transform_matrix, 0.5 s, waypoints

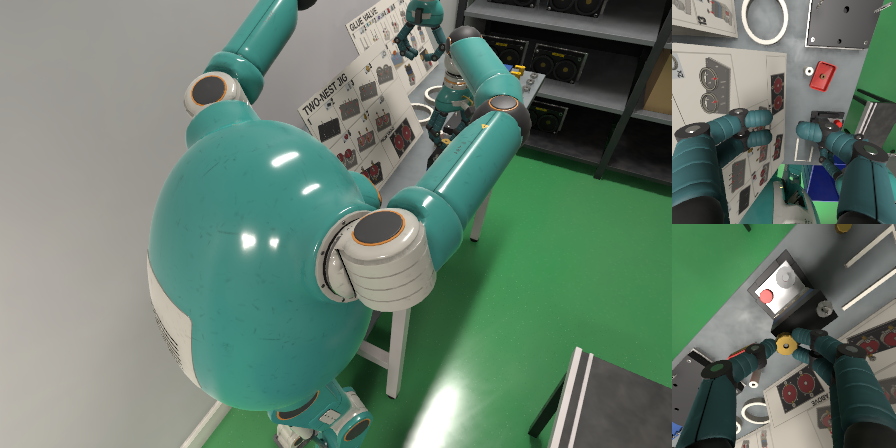R 526 92 987, -1 1 -100, -96 27 1, 16, tips 0 -16 144, 12 17 146, -12 16 146. L 587 264 1111, -1 0 -100, 37 -93 0, 23, tips 0 21 129, 12 -19 130, -12 -19 130. Base. Camera -222 -502 1619, 40 59 -70, 80 -60 -4
right matrix: -0.272 -0.962 -0.009 0.526 -0.962 0.272 0.011 0.092 -0.008 0.011 -1.000 0.987; gripper: 0.016; thumb: 0.000 -0.016 0.144; index: 0.012 0.017 0.146; middle: -0.012 0.016 0.146
left matrix: 0.928 0.372 -0.014 0.587 0.372 -0.928 -0.005 0.264 -0.014 -0.001 -1.000 1.111; gripper: 0.023; thumb: 0.000 0.021 0.129; index: 0.012 -0.019 0.130; middle: -0.012 -0.019 0.130
base: 0.000 0.000 0.000

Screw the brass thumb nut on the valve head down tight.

right matrix: -0.990 -0.142 -0.012 0.524 -0.142 0.990 0.011 0.091 0.010 0.013 -1.000 0.987; gripper: 0.001; thumb: 0.000 -0.001 0.138; index: 0.012 0.005 0.141; middle: -0.012 0.005 0.142
left matrix: 0.928 0.372 -0.014 0.587 0.372 -0.928 -0.005 0.264 -0.015 -0.001 -1.000 1.111; gripper: 0.022
